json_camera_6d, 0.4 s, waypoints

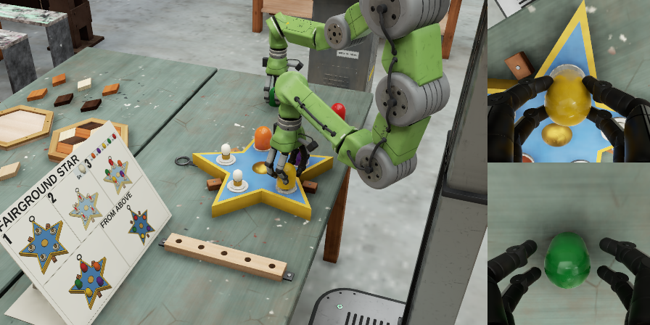R 116 -240 1940, 0 82 57, -34 53 -78, 69, tips 18 -43 146, 18 42 146, -18 42 146, -18 -42 146. L 114 29 1455, 0 82 57, -73 38 -56, 30, tips 19 22 146, 18 -25 146, -18 -25 146, -18 23 146. Base. Camera 941, 0 -82 -57
{"right": {"position": [0.116, -0.240, 1.940], "rotation": [0.941, 0.192, -0.278, -0.338, 0.533, -0.776], "gripper": 0.069, "thumb": [0.018, -0.043, 0.146], "index": [0.018, 0.042, 0.146], "middle": [-0.018, 0.042, 0.146], "ring": [-0.018, -0.042, 0.146]}, "left": {"position": [0.114, 0.029, 1.455], "rotation": [0.679, 0.421, -0.602, -0.734, 0.384, -0.559], "gripper": 0.030, "thumb": [0.019, 0.022, 0.146], "index": [0.018, -0.025, 0.146], "middle": [-0.018, -0.025, 0.146], "ring": [-0.018, 0.023, 0.146]}, "base": [0.000, 0.000, 0.000]}

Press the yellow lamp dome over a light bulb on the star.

{"right": {"position": [0.116, -0.240, 1.941], "rotation": [0.941, 0.193, -0.278, -0.338, 0.534, -0.775], "gripper": 0.069, "thumb": [0.018, -0.043, 0.146], "index": [0.018, 0.043, 0.146], "middle": [-0.018, 0.043, 0.146], "ring": [-0.018, -0.043, 0.146]}, "left": {"position": [0.115, 0.034, 1.459], "rotation": [0.679, 0.421, -0.601, -0.734, 0.385, -0.559], "gripper": 0.015, "thumb": [0.018, -0.007, 0.133], "index": [0.019, 0.014, 0.126], "middle": [-0.017, 0.015, 0.126], "ring": [-0.017, -0.014, 0.127]}, "base": [0.000, 0.000, 0.000]}
